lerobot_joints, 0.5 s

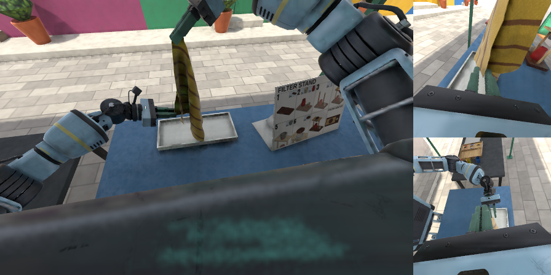R joints 111 20 -70 66 126 -81 129, 539 0 452, -15 75 -64, 98 20 0, 2. L joints 70 37 -66 82 -53 43 -73, 555 62 177, 16 -93 -34, -99 -17 -2, 14. Torso joints 486. Base. Camera 125 -12 597, 56 -9 -83, -16 -99 0
{"right_j1.pos": 111.0, "right_j2.pos": 20.2, "right_j3.pos": -70.1, "right_j4.pos": 65.7, "right_j5.pos": 125.8, "right_j6.pos": -80.8, "right_j7.pos": 129.2, "right_grip.pos": 2, "left_j1.pos": 70.2, "left_j2.pos": 36.8, "left_j3.pos": -66.3, "left_j4.pos": 81.6, "left_j5.pos": -53.3, "left_j6.pos": 42.9, "left_j7.pos": -73.1, "left_grip.pos": 13, "t1.pos": 485.9, "forward.pos": 0.0, "left.pos": 0.0, "turn_left.pos": 0.0}

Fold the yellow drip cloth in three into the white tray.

{"right_j1.pos": 111.0, "right_j2.pos": 20.2, "right_j3.pos": -70.1, "right_j4.pos": 65.8, "right_j5.pos": 125.8, "right_j6.pos": -80.8, "right_j7.pos": 129.3, "right_grip.pos": 0, "left_j1.pos": 70.2, "left_j2.pos": 36.8, "left_j3.pos": -66.3, "left_j4.pos": 81.6, "left_j5.pos": -53.3, "left_j6.pos": 43.0, "left_j7.pos": -73.1, "left_grip.pos": 0, "t1.pos": 485.9, "forward.pos": -0.1, "left.pos": 0.0, "turn_left.pos": 0.0}
